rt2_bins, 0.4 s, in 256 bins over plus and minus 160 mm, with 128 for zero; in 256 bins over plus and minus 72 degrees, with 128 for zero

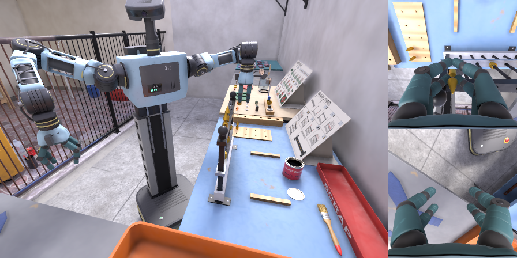R 272 -458 222, 0 0 -100, 18 98 0, 59, tips 19 -38 131, 19 37 131, -19 37 131, -19 -37 131. L 352 320 309, 0 1 -100, 68 -73 -1, 0, tips 18 6 130, 19 -6 131, -19 -11 131, -19 12 131. Base. Camera 970 -341 618, -76 45 -47, 53 85 -3

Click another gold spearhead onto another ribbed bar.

0 128 128 128 128 128 128 120 128 128 128 128 128 128 128 128 128 128 128 128 167 62 151 128 128 128 255 128 128 128 128 128 128 128 128 128 128 128 128 128 128 128
